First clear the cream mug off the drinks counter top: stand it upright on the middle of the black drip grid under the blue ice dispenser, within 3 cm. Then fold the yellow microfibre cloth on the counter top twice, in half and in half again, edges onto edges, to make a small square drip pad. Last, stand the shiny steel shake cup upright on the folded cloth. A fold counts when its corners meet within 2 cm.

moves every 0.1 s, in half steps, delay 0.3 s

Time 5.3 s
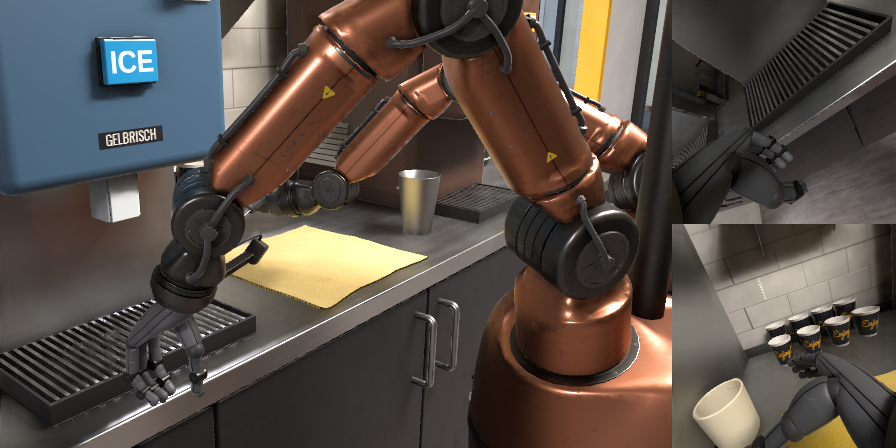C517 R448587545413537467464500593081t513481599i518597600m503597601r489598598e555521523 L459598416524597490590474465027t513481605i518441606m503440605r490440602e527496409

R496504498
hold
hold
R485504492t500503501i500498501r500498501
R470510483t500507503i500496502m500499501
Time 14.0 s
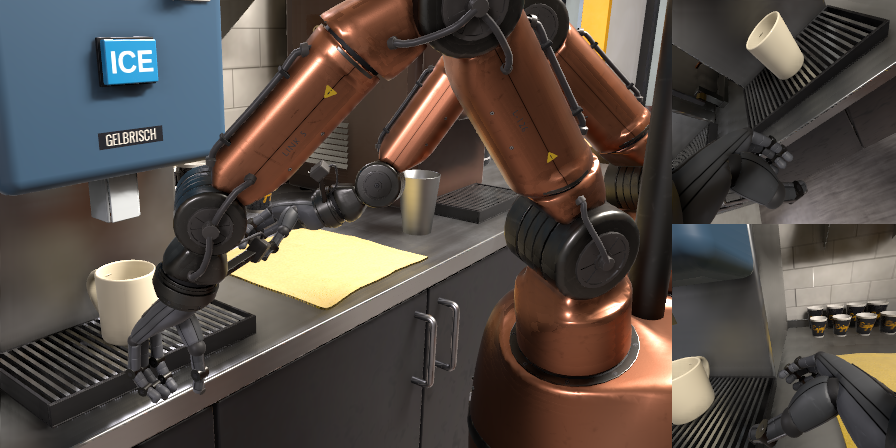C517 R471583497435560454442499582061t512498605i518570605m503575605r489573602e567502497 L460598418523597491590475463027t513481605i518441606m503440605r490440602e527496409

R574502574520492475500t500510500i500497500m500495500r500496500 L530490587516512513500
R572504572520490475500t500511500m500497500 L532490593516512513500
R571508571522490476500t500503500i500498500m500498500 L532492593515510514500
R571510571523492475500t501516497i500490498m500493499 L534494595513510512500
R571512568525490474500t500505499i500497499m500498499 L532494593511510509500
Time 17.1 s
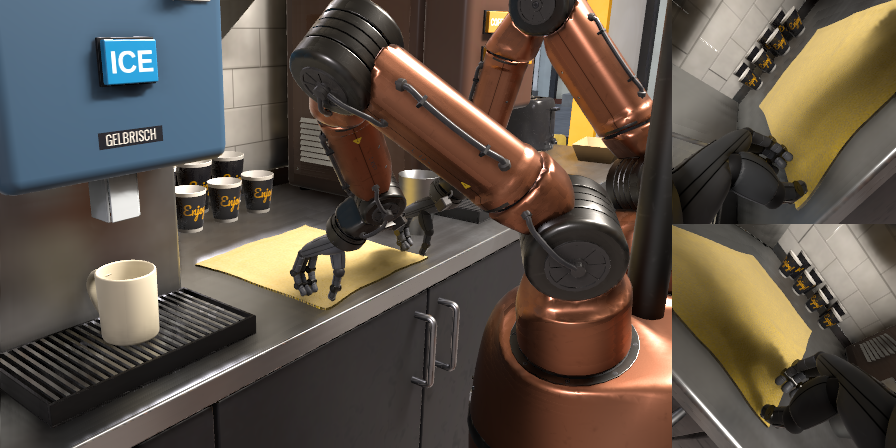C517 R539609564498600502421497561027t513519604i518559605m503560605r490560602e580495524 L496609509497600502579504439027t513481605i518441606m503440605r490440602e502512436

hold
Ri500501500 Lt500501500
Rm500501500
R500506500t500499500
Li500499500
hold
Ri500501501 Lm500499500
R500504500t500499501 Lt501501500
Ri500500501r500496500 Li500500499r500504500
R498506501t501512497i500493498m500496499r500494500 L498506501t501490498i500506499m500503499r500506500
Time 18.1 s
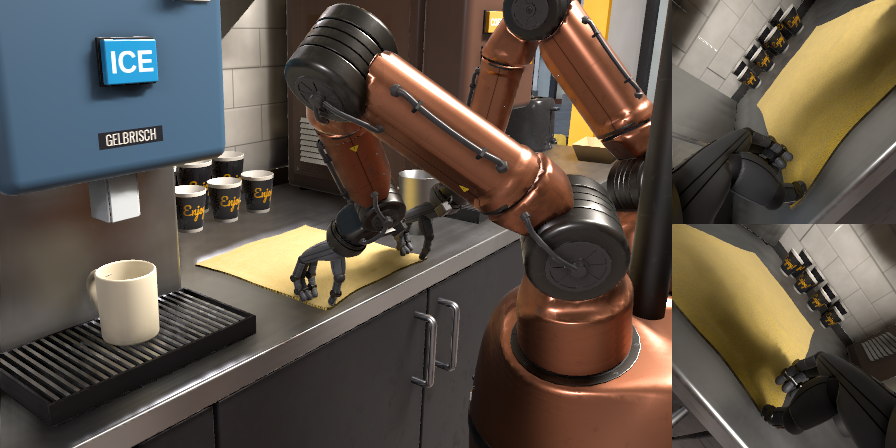C517 R539610564497600502421497561028t513519604i518560605m503559605r490560602e579495525 L496610509497600502579504439028t512481604i518440605m503440605r490440602e502513436

R497506503t503526491i499485495m500492498r500494500 L497506503t502479494i500512497m500507498
R495506504t505538481i499478491m500487496r500496500 L495504504t504466486i499520494m500510497
R494504505t504532482i499480492m500488496r500497500 L495504504t505466481i499521491m500512496r500502500
Rt503525485i500483493r500497500 L497504503t503474485i499519492m500510497r500503500
R498502504t504525485i500482493m501492498r500497500 L495502504r500504500
R497504505t504526484i500481492m501491497r500497500 L494504502t504477486i501521492m501507498r500504500
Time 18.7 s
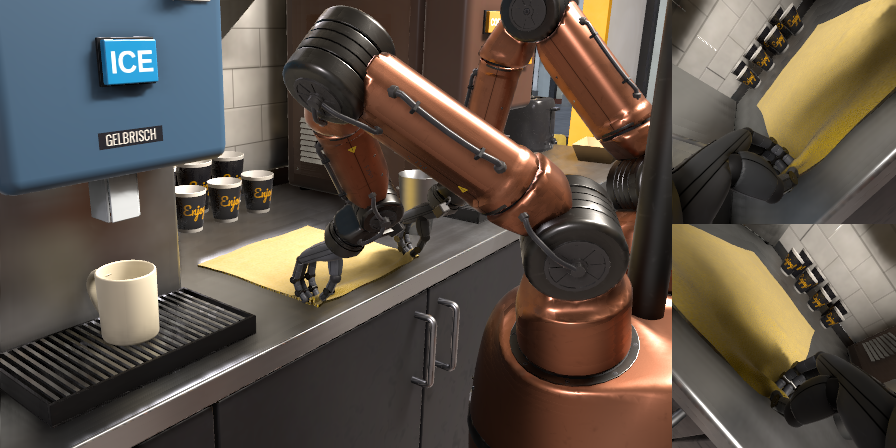C517 R538610565497600502421497561002t514537600i517550603m503552603r490554602e579496525 L495610509497600502580504439001t515462599i517449603m503448603r490446602e502513437

R495506504t503527483i497480491m501490497r500496500 L494506502t505476485i503522491m501508497r500504500
R494506502t502528482i495480491m500489496r500496500 L494506502i501523490m501509497r500503500
R494504502r500496500 L495506504t503474483i499523489m500510496r500503500
R497506505i497478490m501489496 L495506504i500524489r500503500
Rt505528481i499477489m502489495r500498500 L497506503
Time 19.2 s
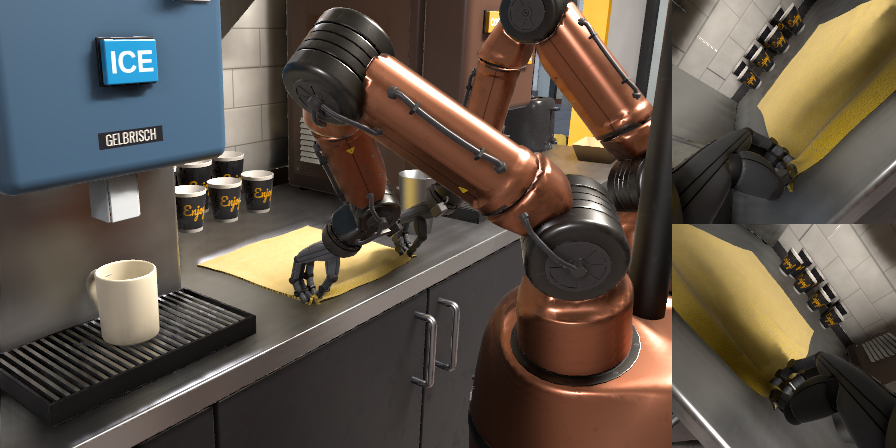C517 R537610566497600502421496561000t515538600i521550604m503550604r490549602e578496525 L494610510497600503579504439000t515461600i517449604m504451603r490451602e501514437

R500506503m502488495 L496506501
Rt505529481r500499500 Lt504473482m501509496
Li500525488
Ri497477489r500499500
Rt505530480 Lm500510496r500501500
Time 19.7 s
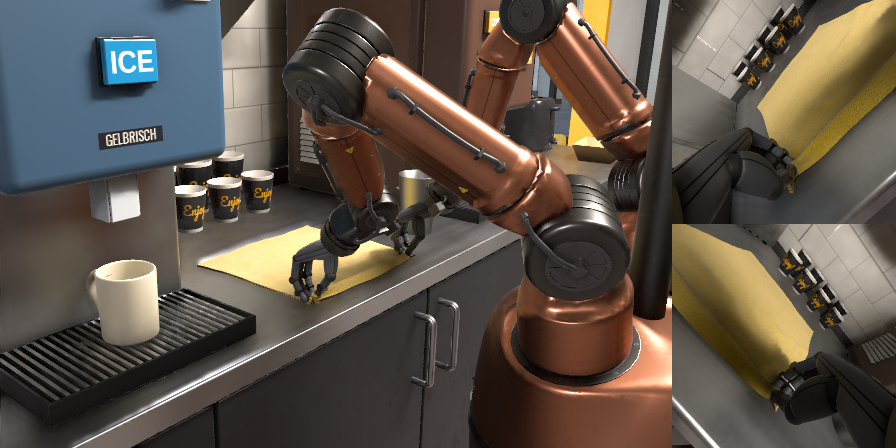C517 R536610567497600502421496561000t514537601i519549604m503549604r490545602e578497526 L494610511497600503579504439000t515461600i517449605m503452603r490454602e501514438

Rm501488495r500499500
R500504500i497476488r500499500 L499504498497500497500
R503492500498500494500t505531479m501487494 L500492500495500494500t504472481
R504476502494500490500r500499500 L501476502492500491500i499526488m501510495
R507454502487502485500 L503452503488502486500r500501500
R510432502484502482500 L504430505484502482500t504472481e546446495
R510420502485502479500 L505418506486502480500i498527487m502510495r500502500e542454488
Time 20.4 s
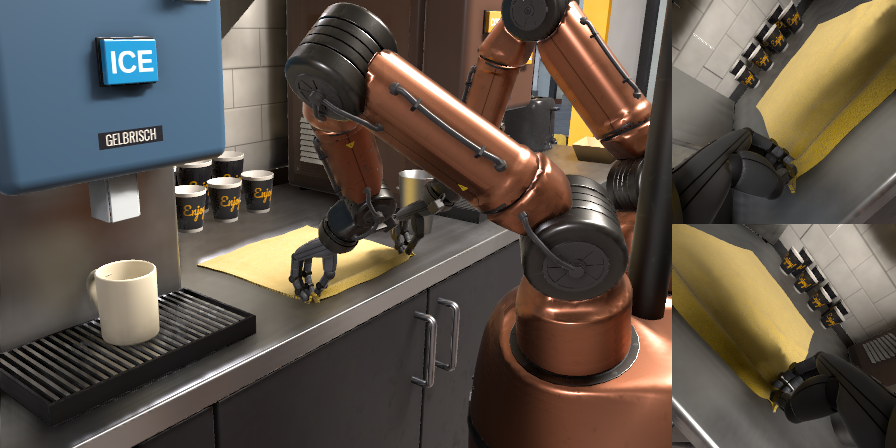C517 R537609566500600501421499561000t514537601i519549605m505549605r490544602e579496525 L494609511500600500579500439000t515461600i517448605m503453604r490455602e502512438

R510418502486502480500 L505416506486502480500t503471480m502510495
R507416502487502482500 L504416505487502482500
R507416502487500485500i497475487 L505416503489502483500m500511495
R506416500488500486500 L505418503490502488500i498527486
R504418499490502488500 L504420502490502488500
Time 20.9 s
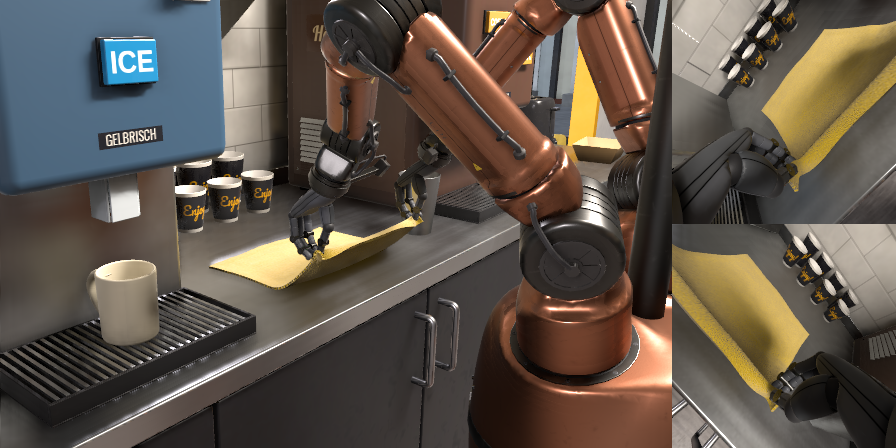C517 R539589567516598487424521561000t514537602i519549605m505549605r490543602e599487529 L495589512516598487577479439000t516460601i518449606m505454604r490457602e513500436

R503428500492502491500t505532478r500499500 L503426500491502489500
R503438500495500491500 L501438502492500491500
R503456500496500493500 L503456503495500494500
R500474500496500495500m499487494 L501474502
R500488500 L500488500499500498500
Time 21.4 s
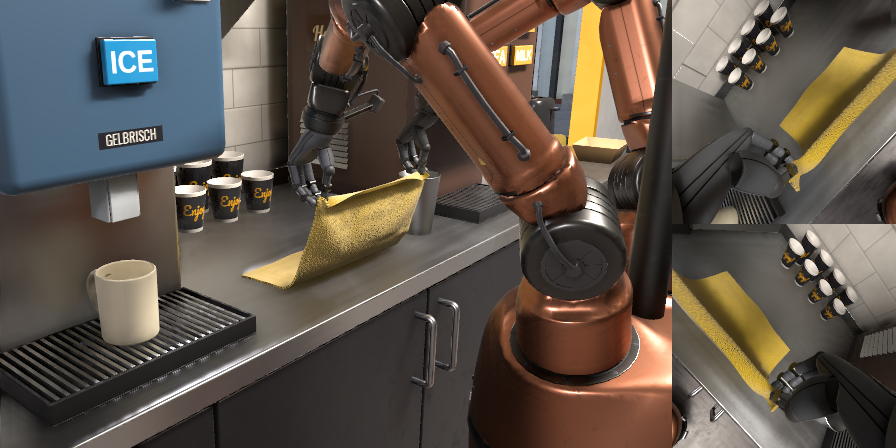C517 R541568567526594478427534560000t514537602i519549605m505548605r490543602e610485530 L496568512526594478573466440000t516460601i518449606m504454604r490457602e517497433

hold
hold
hold
hold
hold
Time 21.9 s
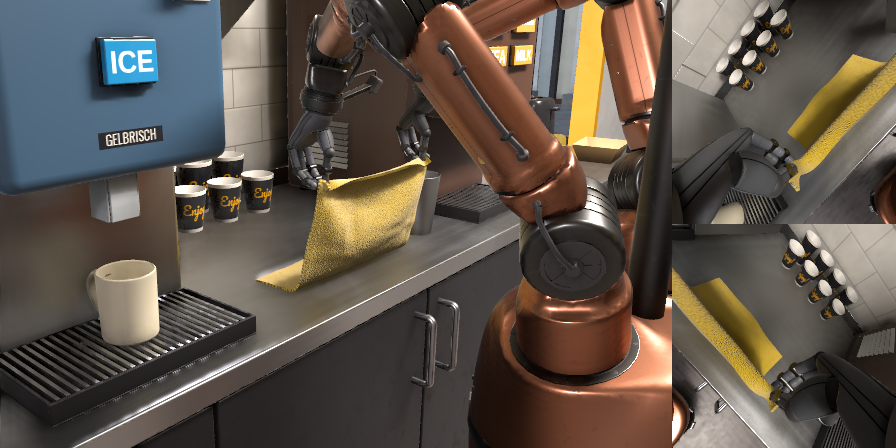C517 R541562566529593476428537559000t514537602i519549605m505548605r490542602e610485530 L497563512529593476572463441000t516460601i518449606m504454604r490457602e518496434

R497516503503500503500 L499516498503500503500
R494534505506500508500 L497534500506500508500
R489552509510500512500m499486493 L493552501510498512500
R483566514513498515500 L488566505513498515500
R477574519514498517500 L484574509514498517500i498528486
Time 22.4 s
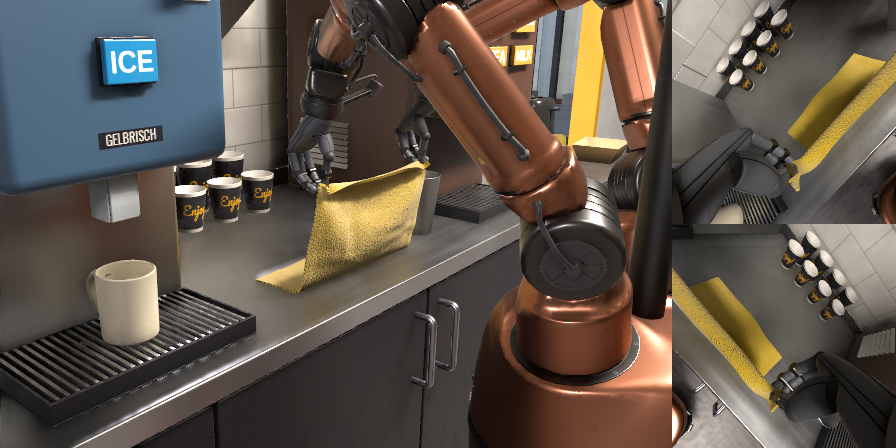C517 R541565567527594478428535559000t514537602i519549605m505548605r490542602e610485530 L496565512527594477572465441000t516460601i518449606m504454604r490457602e518496433

R475576524513500518500t505532478i498474487 L478574514513498518500
R472574526513500518500t505532478r500499500 L472572519511500517500
R468568527513500515500 L470570523513500515500
R467566529513500515500t505533477i498473486 L468566524513500515500t503470480m500511494r500501500
R468560527510500515500 L468560524512500514500
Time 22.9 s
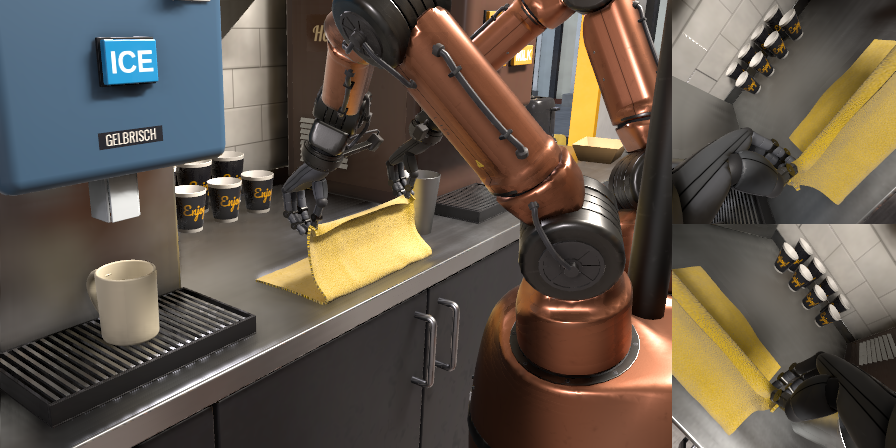C517 R535584572513599489423517562000t513538602i518549606m501545604r490542602e602487531 L491584515513599489577483438000t516460601i518449606m504454604r490457602e515499435

R475552524508502512500m503488494r500499500 L471552522508500512500e464542523
R477544519506502508500 L476544518505500509500t503470479m499512494
R482536516 L479536513
R486528512 L484528509i497529485
R494514505 L492514506
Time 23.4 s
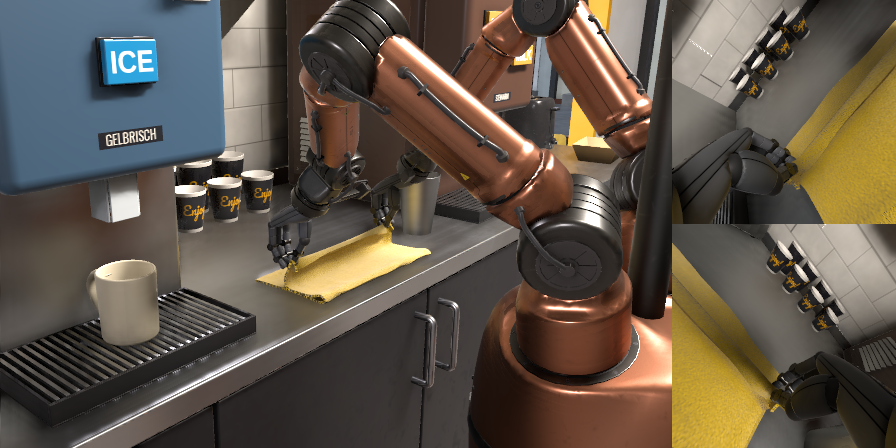C517 R526600579501600499422502563000t514538602i518550606m502546605r490541602e586495534 L483601522501600499578498437000t516460601i518449606m506453605r490458602e506508443

hold
hold
hold
Rt505532478 Lt502471479
Rt503522487i498481491m501494496r500505500 Lt500481488i497520491m497507496r499496500
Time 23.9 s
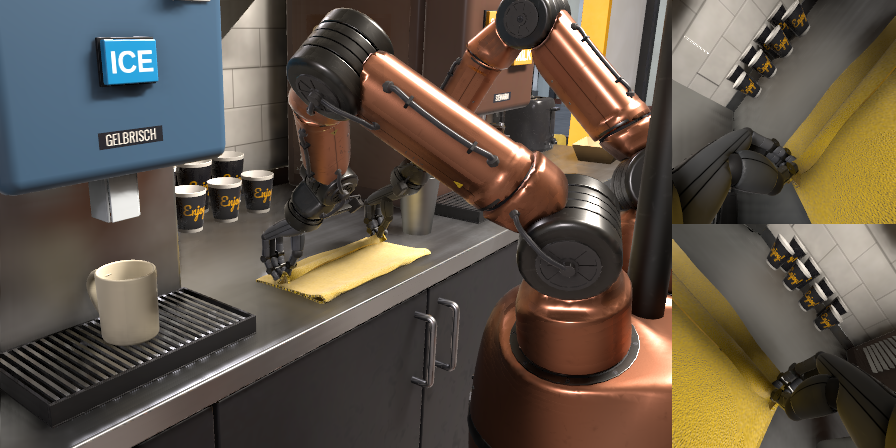C517 R523605581501600500422501563000t514538602i519550606m502546605r490541602e580500536 L480606524500600500578500437000t517460601i519449606m507453605r490458602e502514446

Rt500499499i499497498m501506499r500510501 Lt497503500i498504497m497496499r499487501
R500500500t499482502i499509499m501514500r499520501 Lt496520503i498492499m498487500r500483500
Rt499478502i500511499m501514500r500516500 Lt495523503i497490499m499486500r501488500
Rt499477503i500512500m501513501r500510499 Lt496524503i498489500m499488501r501491499
Rt499490501i500506500m500505500r501504499 Lt499511501i499495500m500495500
Rt500498500i500501500m500501500 Lt500502500m500499500
Rt500502500m500498500 Li500501500
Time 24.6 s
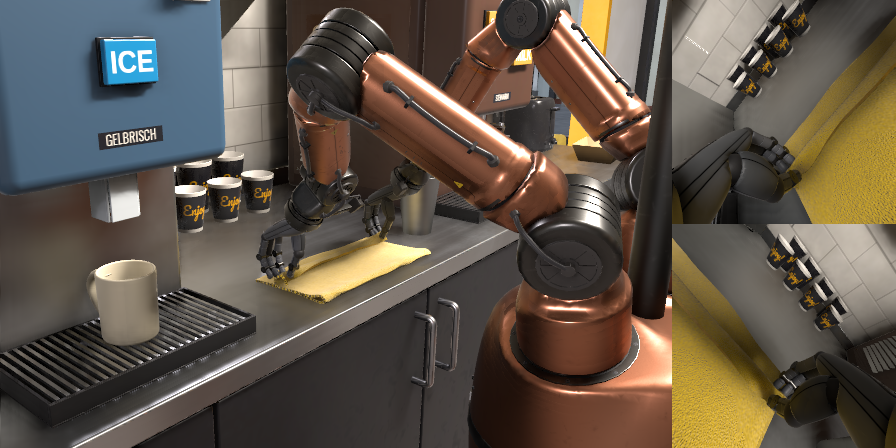C517 R523606581501600500422501563017t513527603i517556605m503557605r489557603e580500536 L480606524500600500578500437017t514473603i518444605m504443605r489444602e502514446

Rr500501500 Lm500501500
hold
hold
hold
R498482501 L498482501
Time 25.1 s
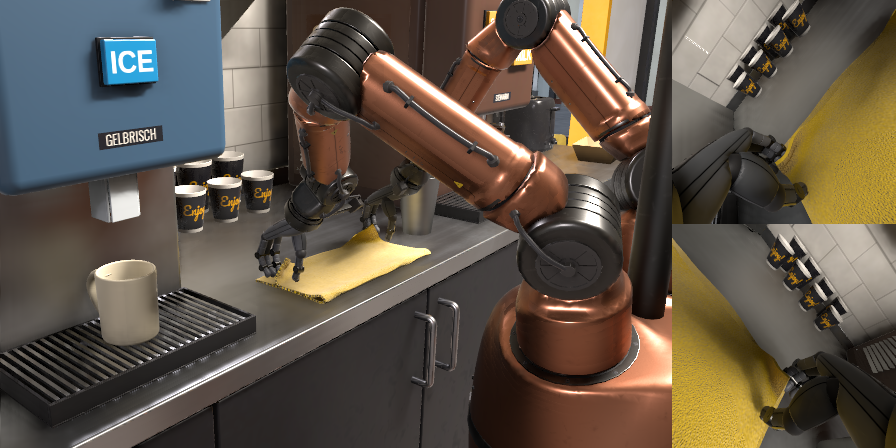C517 R523606581501600500422501563031t513517604i518561605m503561605r490561602e580500536 L480606524500600500578500437031t513482604i517439605m503439605r490439602e502514446

R495466504501498502500 L497464503
R494460505501492502500 L502454509
R494462505500484500500t500501500i500501500r500496500 L506454513503500500500r500503500
R494472502498476501500t500506499i500498500m500499500r500495500 L515464514t500495500i500503500m500501500r500505500
R494480502498468501500t500501500i500501500m499500500r500498500 L526478518502502499500t500500501i501500500m500500501r500501500
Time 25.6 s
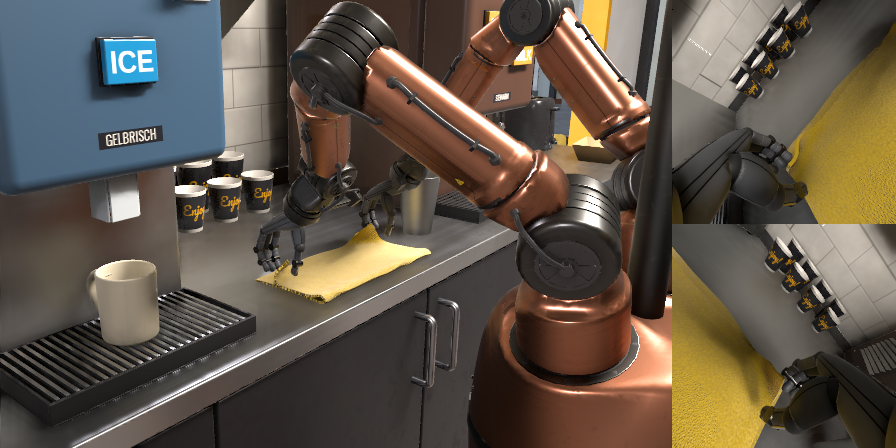C517 R523602582500600500422500563030t513518605i518561605m504561605r490561602e582498536 L480602524500600499578500437030t513482604i517439605m503439605r490439602e504511445

R494484502500464500500t500506499i500497500m500498500r500497500 L542490525503502497500t500493499i500504499m500502499r500503500
R494486502501464502500t500498500i500499500m500499500r500503500 L556496531503502497500t500501500i500499500m500501500r500497500e501502517
R494490500500466503500 L565496533503502497500
R494492500498464501500 L568496537506502498500
R496494501498464501500 L565496536506502498500
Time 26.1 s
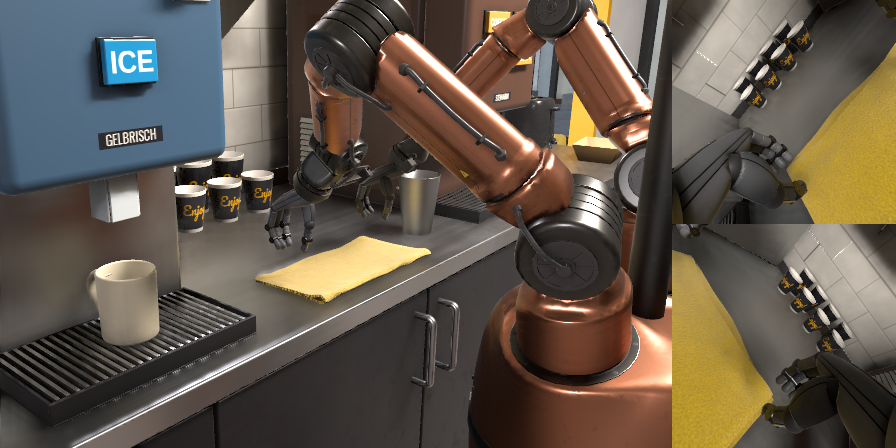C517 R521595583500600500409500542027t513521604i518561605m503560605r490558602e596499549 L486594529501600502577500437027t513480605i518441605m503440606r490442602e507507446

R494494502500464503500 L563496533505504496500
R494494500500464503500 L561496532
R494496500498464501500 L563496533504502499500
R496498501498464501500 L569496538506502498500e506510537
R496498501498464501500 L572496538505504496500
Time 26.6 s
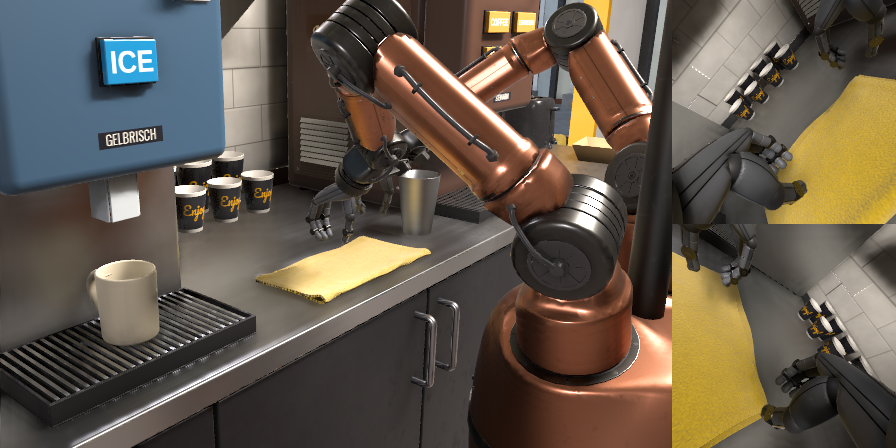C517 R519593583499600500400499509027t513519604i518559605m503559605r490560602e608509564 L503593539504600506576501435028t513481604i518440605m503441605r490440602e509507454

R494498500500464503500 L568496537505504496500
R494498500500466503500 L561496532506502498500
R497500500500466500500 L549498527
R497502500500464500500 L537500521502502499500
R496504501498464501500 L534504521502502499500
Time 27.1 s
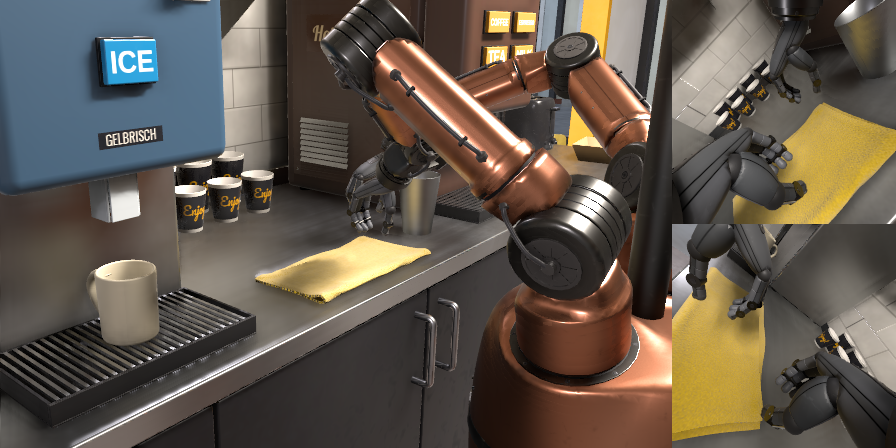C517 R518592583498600499403498475027t513519604i518559605m503559605r490560602e612522573 L522592549506599510574502433028t513481604i518440605m503441605r490440602e512509464

R496506501498464501500 L534506524
R496508501501464502500 L535510528502500499500e507518533
R497510500501466502500 L536512530e507522536
R497512500500470500500 L534516531502502499500
R499514498500476500500 L534518531
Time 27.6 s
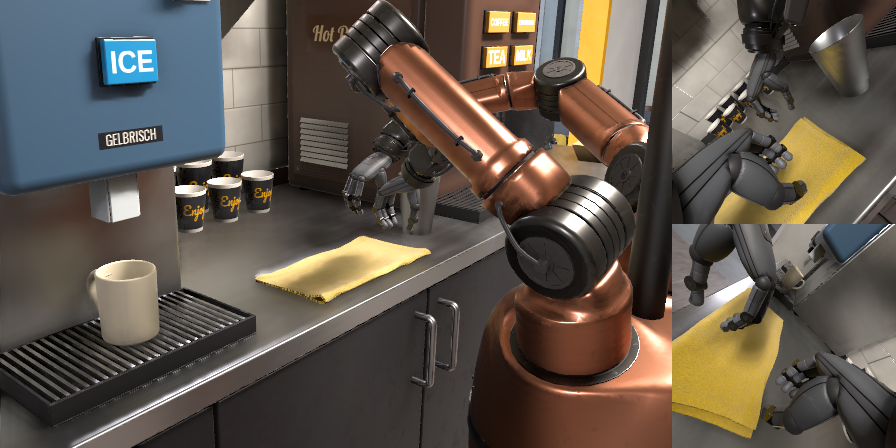C517 R517594584497600497420496441027t513519604i518559605m503559605r490560602e606535578 L534593557507599512573503432028t513481604i518440605m503441605r490440602e516512475

R499514498500482500500 L525516526
R500510500502488499500 L514510517
L506504508
hold
hold
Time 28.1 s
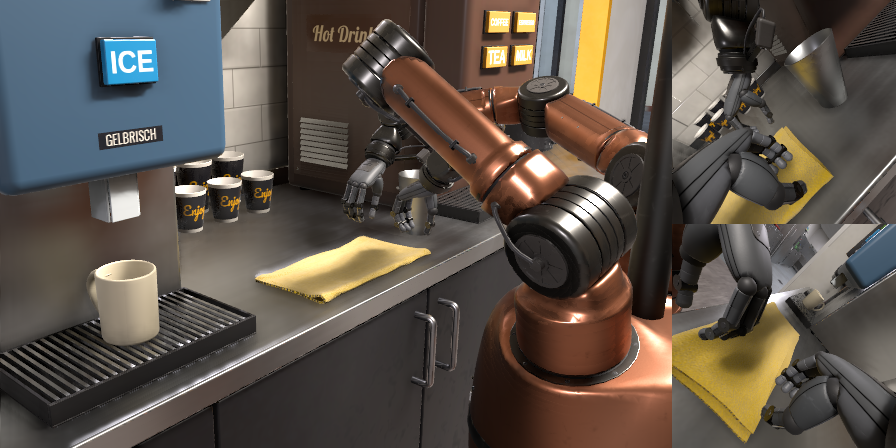C517 R516597584497600497435496424027t513519604i518559605m503559605r490560602e601540578 L542597564508599513573503431028t513481604i518440605m503441605r490440602e518517483

hold
R500512497 L502512499
R503526495 L503526497
R503534495 L503534497
R502532496500502500500 L502532499501502502500
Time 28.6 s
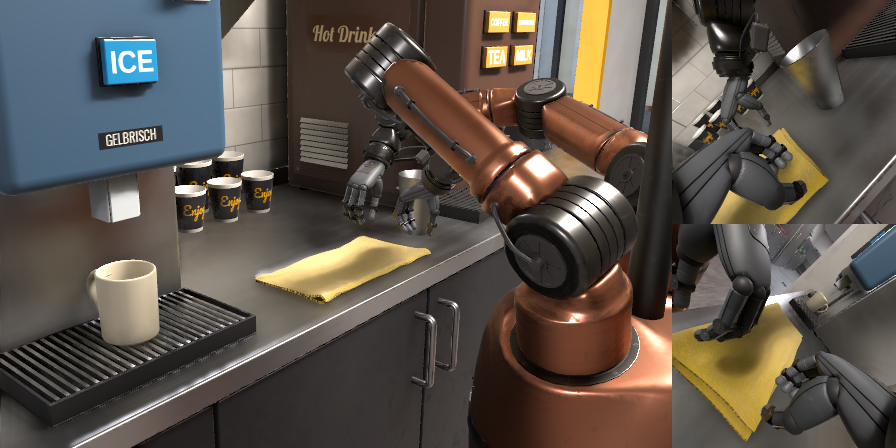C517 R516598584498600498437497423027t513519604i518559605m503559605r490560602e600541578 L543598565508599513573503431028t513481604i518440605m503441605r490440602e519517484

R502528496 L502528499
R503522497 L502522499
R502520499 L502520499
R500518500 L502518499
R500510500 L499510498
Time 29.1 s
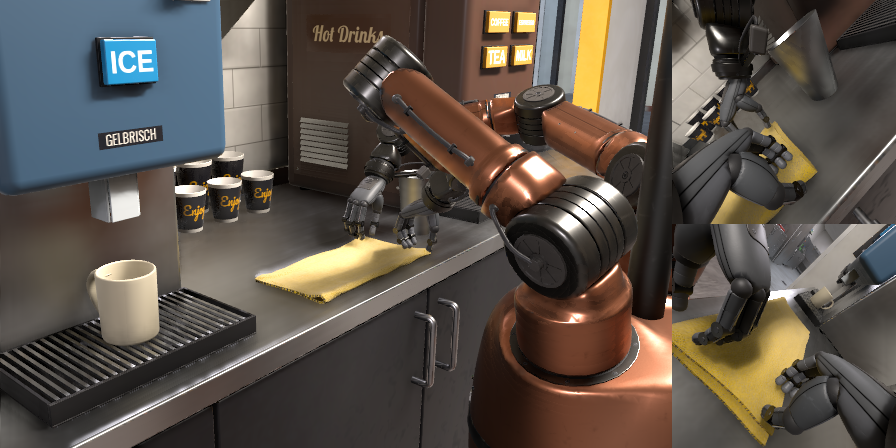C517 R517606582498600497436497423027t513519604i518559605m503559605r490560602e601544579 L543606565508599514572504431028t513481604i518440605m503441605r490440602e519521487

L499504498
Rm500501500 Lm500499500
hold
Rt500500501 L502502499499500498500
R500502500i500500501 L502504499i500501500
R500504500 L500506500
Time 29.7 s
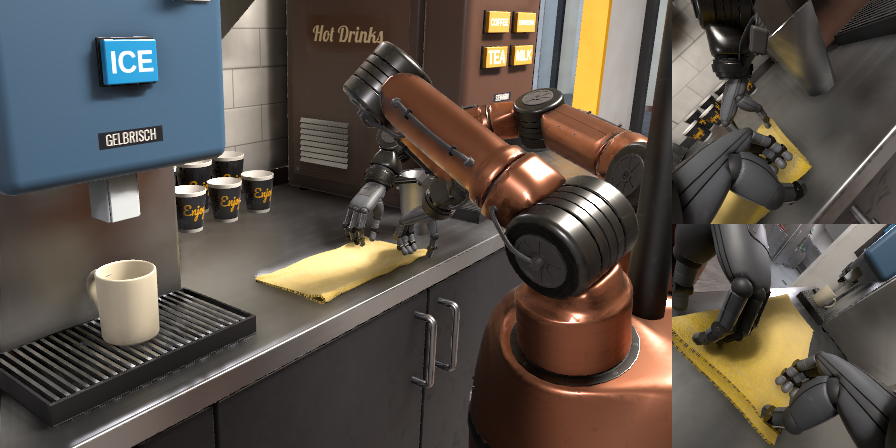C517 R517609582498600498436497423027t513519604i518559605m503560605r490560602e600546579 L544609565508599514572504431028t513481604i518440605m504440605r490440602e518523488

R500506500m500501501 Lr500500501
Rt500499500 Lm500499501
R500506500 L500506500
Rt500502499i500497499m500500501r500495500 L500508500r500504500
R499508498t500502500i500498499m500498500r500497500 L498508501t501492499i500504499m500501500r500505500
R496508495t500506499i500495499r500493500 L497506503t500496500i500504500m500504500
R496506495t502518495i500489497m500495498 L497506503t500498500i500502500m500501501r500504500
R496506495t503531487i499482494m500492497 L497506503t501486496i500508498m500503500r500504500
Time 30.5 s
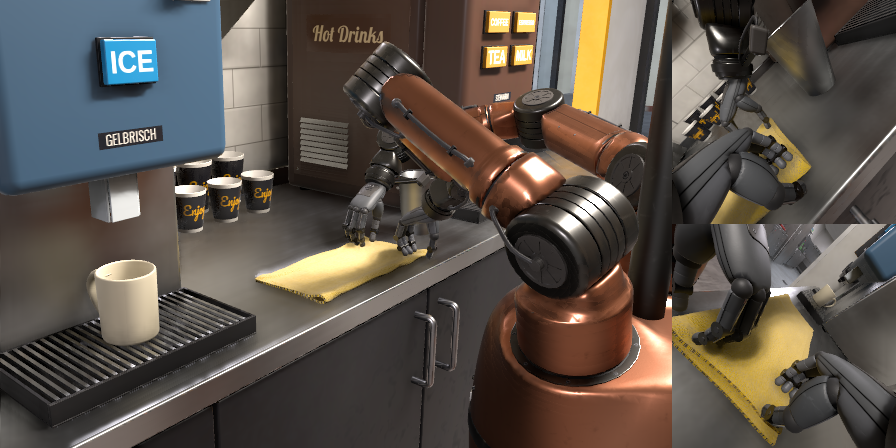C517 R517609582498600498436497423026t513520604i517558605m503559606r490558602e600546579 L543609565508599514572504431027t513481604i518441605m504441605r490441602e518524489

R496506495t505537479i499477490m500489495r500497500 L497508503t503470487i499517494m500508498r500504500
R496504495t504529482r500497500 L497508503t505462479i499523491m500511496
R496504495t503525485i499480491m501491497 L497506503t504472482m500510496r500503500
R495506494t503524485i497479491m501491497r500498500 L497506503t505475484i500519492m500509497r500503500
R495506494t502525484m501491497r500498500 L497508503t506475483i502520491m501509497
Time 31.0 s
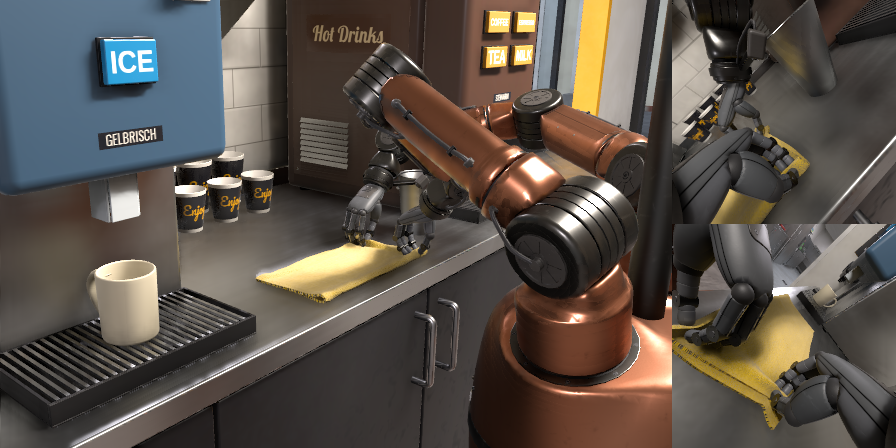C517 R516610581498600498436497423002t515537600i518551604m503553603r490552602e600546579 L542610566508599514572504431002t514463600i517450603m504447604r490447602e518524489

R498506494t502526483i496478490m500490497r500497500 L497508503t505474483i501521491m501509497r500502500
R496508495t503527483i496477490 L497506503t503473482i497521491m501509497r500502501
R497508497t503527482i496477489m500490496r500497500 L497508503i497522490m500509497r500502501
Rt504528482i498476488m500490496 Lt504472482m500509497
Ri498475488m501489496r500498500 Lt505471481i499523489m500509497r500502500
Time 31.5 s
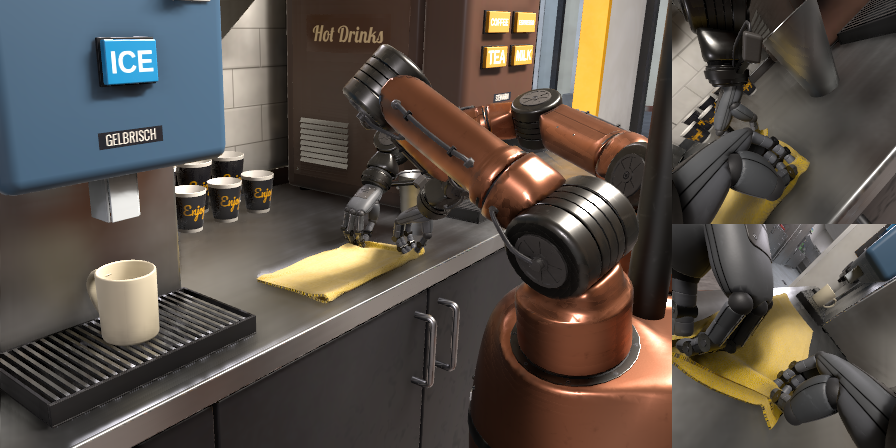C517 R515610580498600498436497423000t515538600i519550605m504550603r490548602e599546579 L541610567508599514572504431000t515462600i519450604m504452603r490452601e518524489

Rt504529481 Li499524489
Rr500498500 Lt505471480m501510496
Rt504530480i498474487m500489495 Lt505470480i498525488r500502500
Lt505470479
R499506498m500488495r500499500 L500506497t505469479m500510495
R496494498503500497500 L499492496i498525487r500502500
R493476495509500495500t504531479r500499500 L495476494500500497500
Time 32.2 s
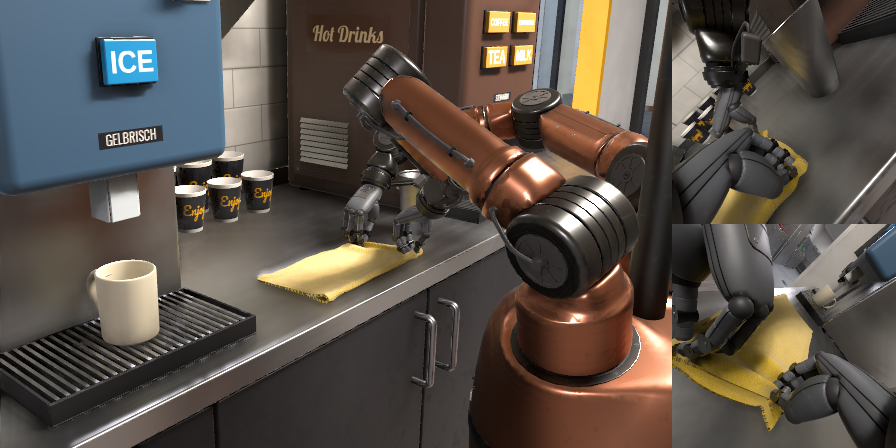C517 R515610580498600498436497423000t515538601i518550606m503549604r490544602e599546579 L541610568508599514572504431000t514462601i518451605m504454604r490455602e518524489

R490454488513500494500i498473486r500499500 L491454489t505469478i498526487m501511495
R486436480516500491500 L489436483503500497500r500502500
R482430476519502489500m502488494 L486430478506500495500
R477432473519502489500t505532478r500499500 L478432474508500494500t505468478e485458439
R472434464519500489500 L471434467511500491500e480462428
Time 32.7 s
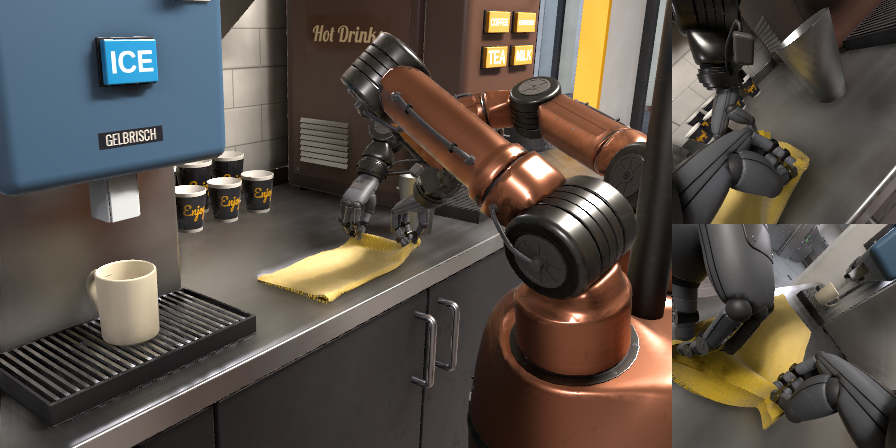C517 R513603578502600505436505423000t514538601i518550606m502548605r490543602e598540577 L539602566509599514572504431000t514462602i518450605m503454604r490457602e518520485

R466438458521500490500 L468438459514500488500i498527486m502511494r500501500e479462418
R466446458521502490500 L466446458514500488500
R468454462516502491500 L469454461514500488500t505468477
R477468473512500492500 L478468471511500491500
R486480483507500496500 L486480483506500495500
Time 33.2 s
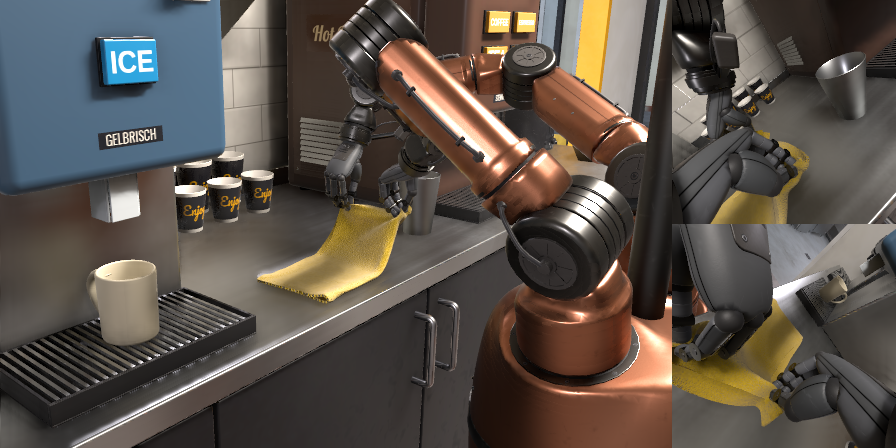C517 R506585569512597523437525427000t515538602i519550606m505548605r490542602e589525568 L533585557517596524572505431000t514462602i518450606m505454604r490458603e514509468

R494490492 L494490492
R499496498502500499500
hold
hold
R490504485504500499500 L490504485505500496500
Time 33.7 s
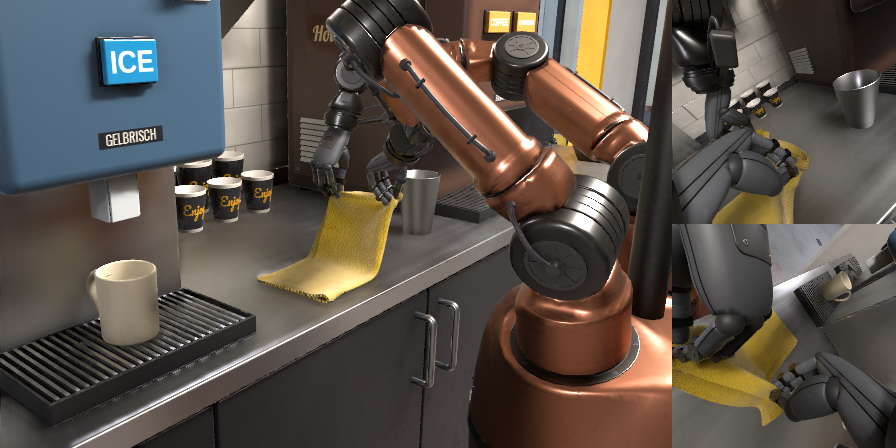C517 R502578564516594531438534430000t515538602i519550606m505548605r490542602e583520561 L528578552522593530573505431000t515462602i519451606m507454604r490458602e513503454

R477508470509502495500 L477508470509500492500
R463514450516502491500 L463514450514500488500
R454520437521502490500 L454520437517500486500e468520422
R450526435521502490500 L451528434517500486500e458538414
R451532437519502489500 L453534435517500486500e454554413
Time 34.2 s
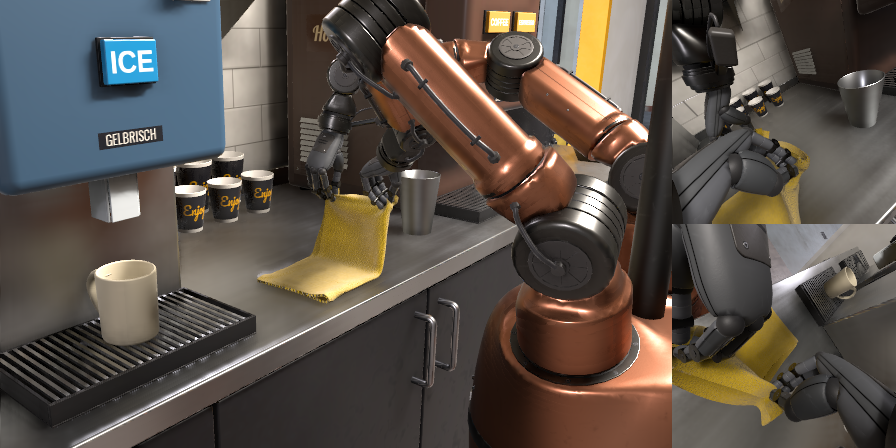C517 R499580560519592535438539432000t515538602i519550606m505548605r490542602e579520558 L525579548525590535573506432000t515462602i519451606m507454604r490458602e512503450

R458536444518502490500 L459538443515500487500e457564419
R463538453518502493500 L463540450514500488500e460570426
R468542459515502493500i497473486 L466544458512500490500e467576434
R470546462513502494500 L469548461511500491500e472580437
R472548464512500495500 L473550462509500492500e479580442
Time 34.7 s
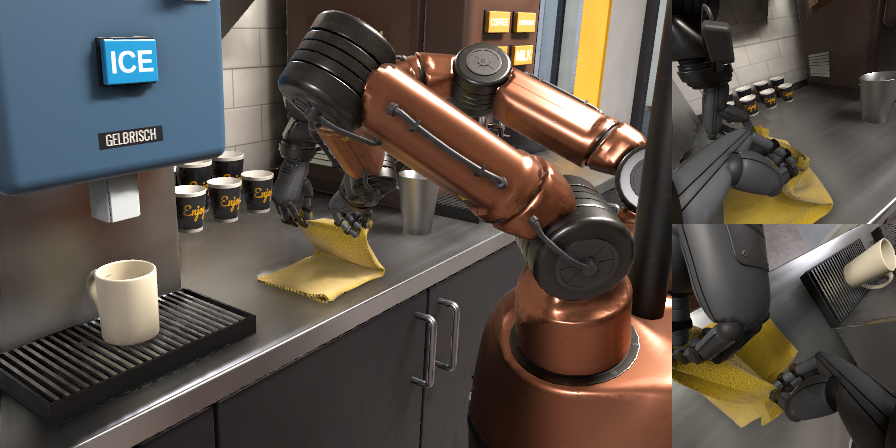C517 R485589543530580552442558443000t515538602i519549606m505548605r490542602e559527539 L511589530537579549574507433000t515462602i519450606m507454604r490458602e499518424

R473546468509500495500m499488494 L474548467508500494500
R479536476507502496500 L481538474506500495500
R487524485506502498500 L489526483505500496500
R495510491i497472485r500499500 L496512493
hold
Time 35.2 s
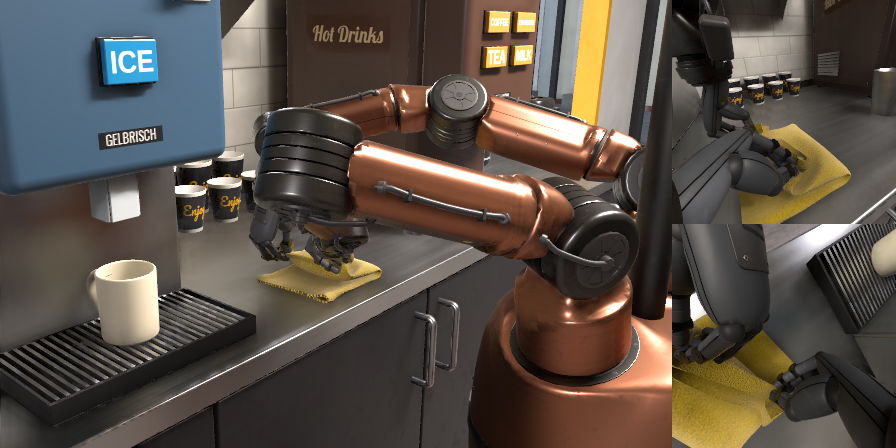C517 R478600534534574558445566449000t515537602i519549606m503548604r490542602e550537528 L504600522542572555574507434000t515462602i519450606m507454604r490458602e495535412

hold
hold
Rt504533477
Rt504533478 L502500499t504468478i497526486
Rt503527484i498477489m502491496r500501500 Lt502473483i497523489m497509495r500499500
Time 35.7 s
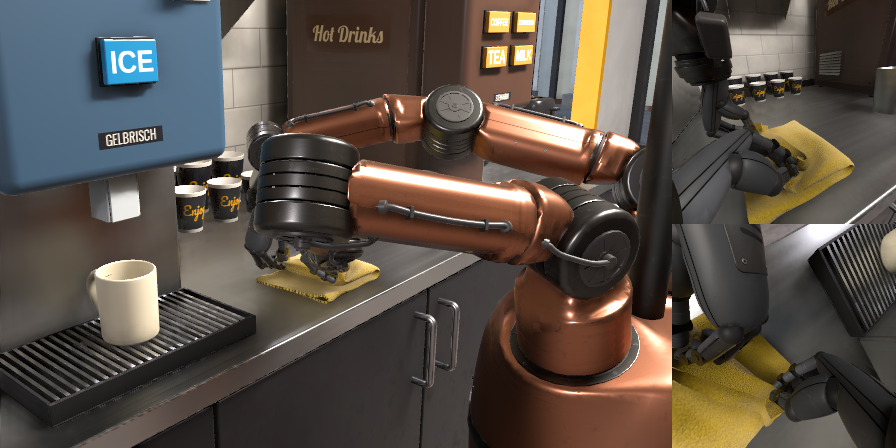C517 R477602533535572559445567451000t515537602i519549606m502547604r490541602e547541524 L503602521543571556575508434000t515462602i519450606m507454604r490458602e494540408

Rt500511495i498489495m502497498r500506500 L503500497t499490495i498512495m497504498r500495500
Rt498492502i499501499m501504501r500508500 L505500496t498509502i499499499m497495500r500492500
Rt498491502r500508500 L506498495t498510502i499500499m499496500r500492500
Rt498483502i500506499m500509500r500508500 L507498496t498517502i499493499m499490500r500490499
R500500500t499488501i500504499m500505500r500505500 L506500495t499511502i499496500m499495501r500494500
Rt500489500i500508500m500508500r500509500 L505500496t500510500i500492500m500492500r500491500
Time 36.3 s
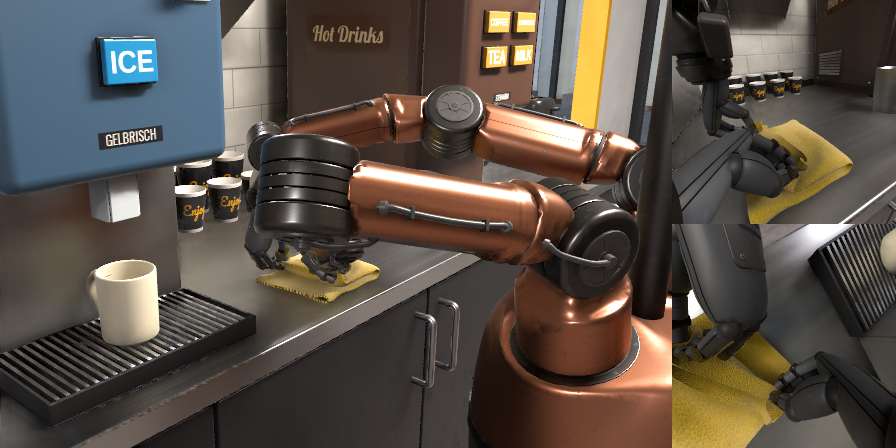C517 R477602533535572559445567451002t514535603i517550606m503549605r490547602e547541525 L504602520543571556574508434002t514465603i518450605m504451605r490453602e494540408

Rt500497500i500504500m500503500r500506500 L505498496t500503500i500496500m500497500r500495500
Rt500496500i500507501m500506500r500508500 L506498495t500505500i500493500m500494500r500493500
L506500495t500504500
hold
hold
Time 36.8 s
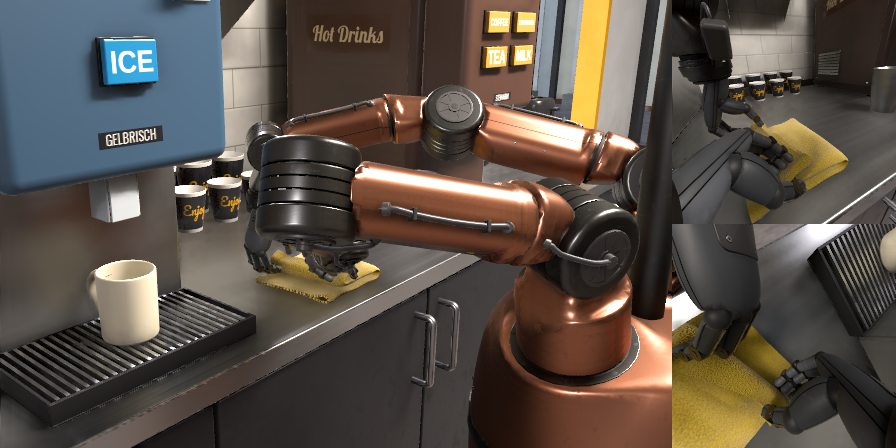C517 R477602533535572559445567451025t512520604i517558605m503558605r490558602e547541524 L505602519543571556575507434024t513479604i517443605m503442605r490442602e495540407

hold
hold
R495486494494498502500 L495484488
R490470488490498506500 L489470478
R491454489482498510500 L487460472498500501500
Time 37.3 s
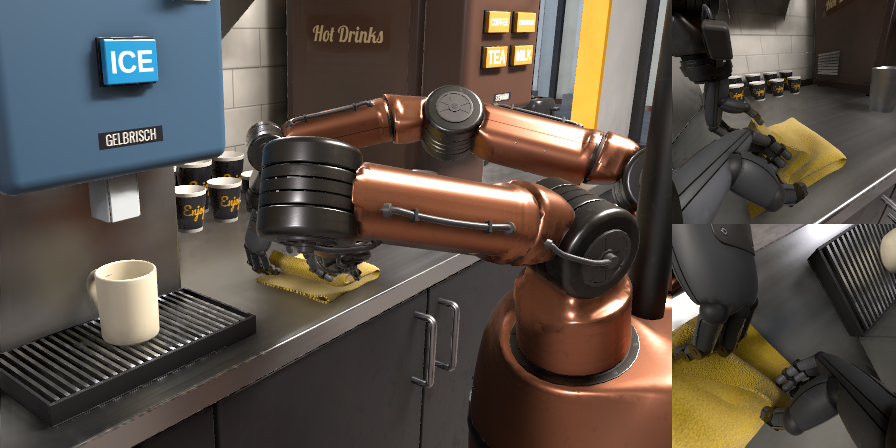C517 R477602533535572559445567451031t512518604i517562606m503562605r490562602e547541524 L506602518543571556575508434032t512483604i517438605m503439605r490438602e495541406

R495444494475496514500 L487454466495502504500
R505440506470496518500 L486444456488500510500
R517440517467498517500 L486436446482500516500
R529444528469506516500 L478442432480500517500
R534452534470516515500t500494500i500505500m500505500r500506500e563468580 L467454418483500514500
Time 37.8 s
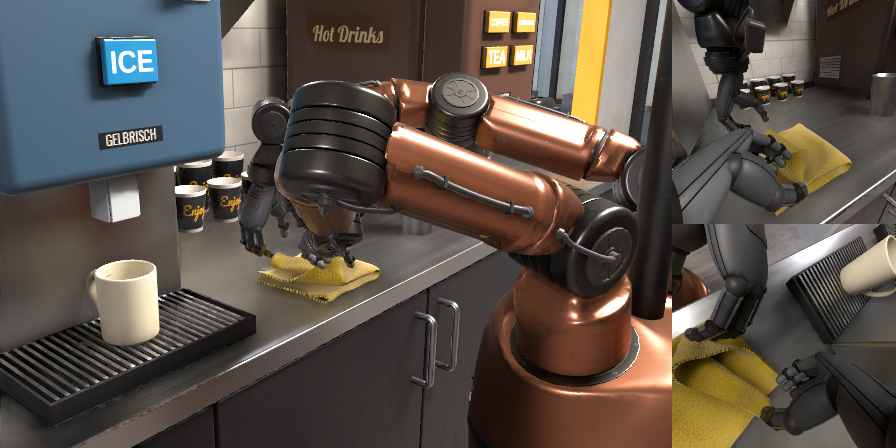C517 R475591531525586545440550438032t512517604i517562606m503562605r490562602e552533532 L502591509540575553574507433032t512483604i517438605m503438605r490438602e505522401

R539464533475522514500t500482500i500517500m500517500r500517500 L462468422487500509500
R541472533478528511500t500472499i500523500m500527500r500523500 L464482433491500505500
R543480535481532508500t500469494i500532492m500530495r500531494 L473490452
R543484532481534506500t500477493i500523492 L482494470498502501500
R542486530483534504500i500513493m500513494r500515494 L491496487
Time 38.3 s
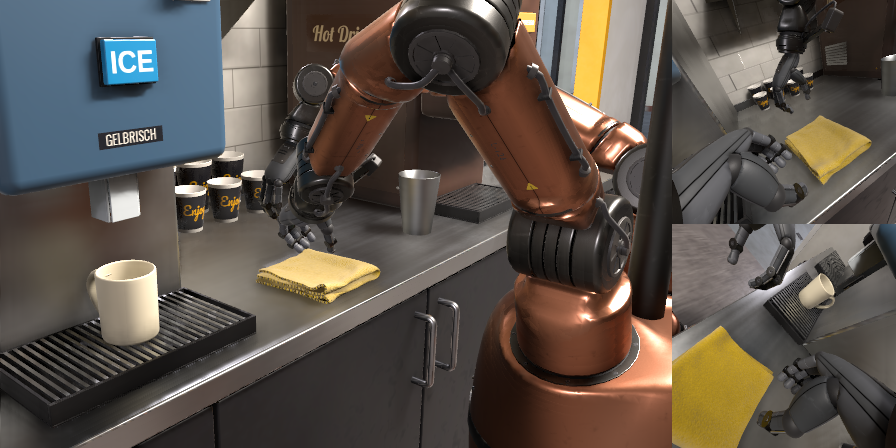C517 R483580538517596521427526437051t512508605i517572606m503571606r490572603e566525548 L494581491531586541574506432032t512483604i517438605m503438605r490438602e526501399

R542486530485534505500t500495497i500506496 L497498497498500501500
R542486530485534505500i500504497
R542486530484534506500i500503497
R540488529484534506500i500503497
R540488529484532506500i501503497
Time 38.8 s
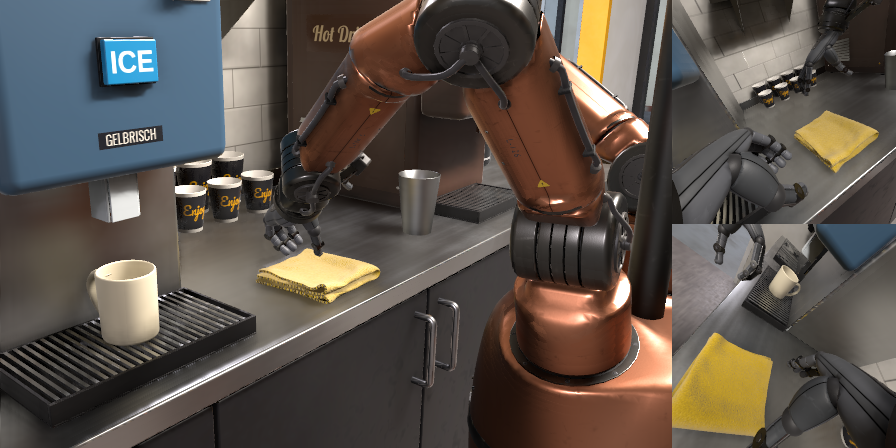C517 R495576546514599500409513461081t512480599i517596601m503599599r490599596e584516558 L491580485530587540573506432032t512483604i517438605m503438605r490438602e530500397

R542488530484532506500i501503497
R543488532484534506500i501503497
R543490532484534506500i500503497
R546490532484534506500i500503497
R546490532485534507500i500503497
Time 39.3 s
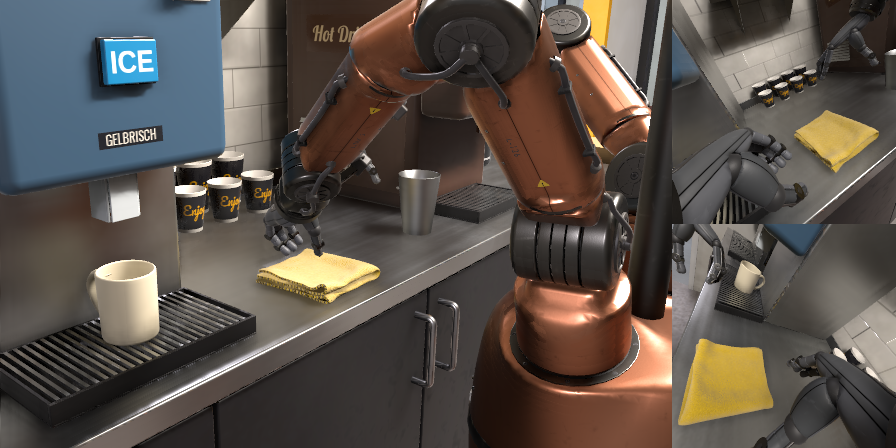C517 R506572553505598482400504491081t512479598i518596601m503599599r490600596e600509561 L491580485530587540573506432032t512483604i517438605m503438605r490438602e530500397

R547492533487532509500i500503497
R548492535485532510500i500503497
R550494534485532510500i500503497
R551494535485532510500i500503497
R551494535485532510500i500503497
